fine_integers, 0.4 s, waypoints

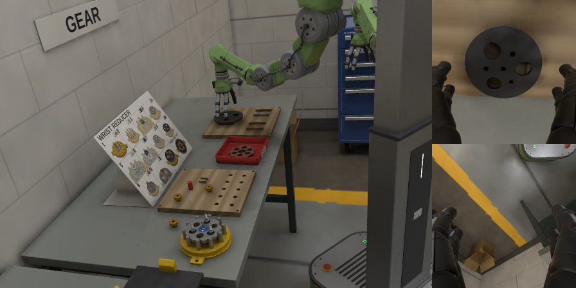R 377 -372 144, 0 0 -100, 0 100 0, 126, tips 18 -74 147, 18 74 147, -18 74 147, -18 -74 147. L 631 227 56, 0 -1 -100, -63 78 -1, 126, tips 19 83 142, 18 -80 143, -18 -82 142, -18 82 142. Base. Camera -863 1190 761, 77 -46 -44, -56 -82 -14
37663,-37241,14390,-6,-31406,-15,12610,1843,-7385,14667,1842,7366,14673,-1842,7367,14673,-1842,-7367,14672,63148,22661,5612,10513,-29566,121,12610,1883,8273,14170,1842,-7995,14280,-1842,-8234,14160,-1842,8242,14154,0,0,0

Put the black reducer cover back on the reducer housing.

37678,-37250,14380,-5,-31406,-5,12610,1843,-7381,14669,1842,7362,14675,-1842,7362,14675,-1842,-7362,14675,63120,22414,1486,10516,-29564,122,12610,1882,8081,14313,1842,-8232,14244,-1842,-8096,14303,-1842,8218,14205,-11,7,-2
